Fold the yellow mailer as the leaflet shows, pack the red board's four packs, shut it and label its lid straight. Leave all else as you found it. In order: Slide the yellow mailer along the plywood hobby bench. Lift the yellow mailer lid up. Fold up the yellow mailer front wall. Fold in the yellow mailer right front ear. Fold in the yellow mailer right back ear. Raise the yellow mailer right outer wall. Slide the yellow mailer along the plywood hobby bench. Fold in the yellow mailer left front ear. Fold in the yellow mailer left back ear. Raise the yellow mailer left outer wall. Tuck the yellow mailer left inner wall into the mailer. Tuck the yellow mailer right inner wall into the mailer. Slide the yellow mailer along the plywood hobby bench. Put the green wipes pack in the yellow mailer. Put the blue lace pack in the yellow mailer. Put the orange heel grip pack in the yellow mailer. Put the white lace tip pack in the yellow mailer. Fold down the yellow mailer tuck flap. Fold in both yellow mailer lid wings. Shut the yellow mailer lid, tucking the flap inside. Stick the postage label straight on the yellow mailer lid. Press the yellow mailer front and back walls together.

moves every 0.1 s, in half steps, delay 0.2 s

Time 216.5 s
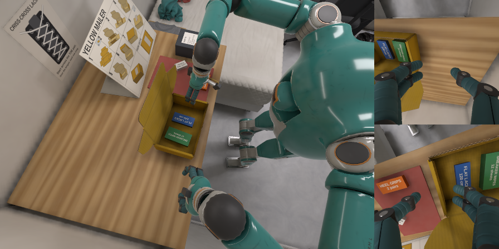C570 R517654342497600501449499414058t500462646i512538647m488537647e543603410 L505638250474594522468513406050t500534645i512467647m488467647e577604193

R518508536499530498500
R514508534499532498500
R512508530499532498500
R513508528501530497500
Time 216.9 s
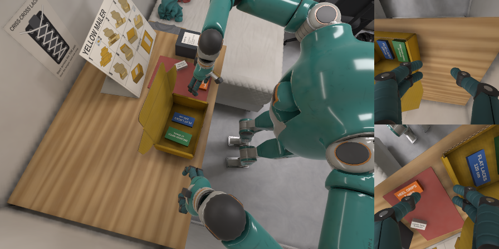C570 R522655351499600500430499428058t500462646i512538647m488537647e547603420 L505638250474594522468513406050t500534645i512467647m488467647e577604193

R511510526502530499500
R509510525500532500500
R510510524500532500500
R510508524500530500500
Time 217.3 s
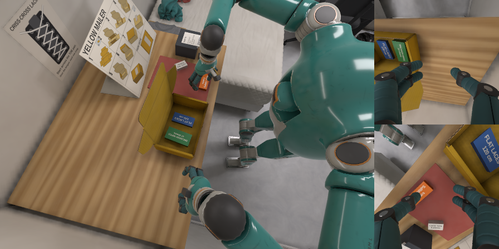C570 R524657357500600500415500447058t500462646i512538647m488537647e551604426 L505638250474594522468513406050t500534645i512467647m488467647e577604193

R510508524500530500500
R508510524500532500500
R508512521500532500500
R508510521500530500500e514496519
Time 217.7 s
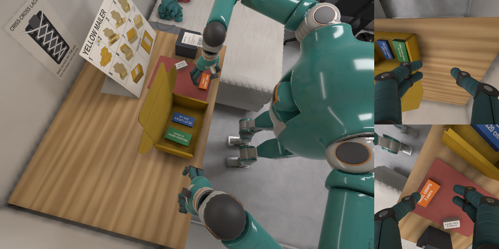C570 R527659363500600500405500469058t500462646i512538647m488537647e554605431 L505638250474594522468513406050t500534645i512467647m488467647e577604193

R508510521500530500500e514494519
R508510521500530500500
R508510521500532500500
R508510521500532500500
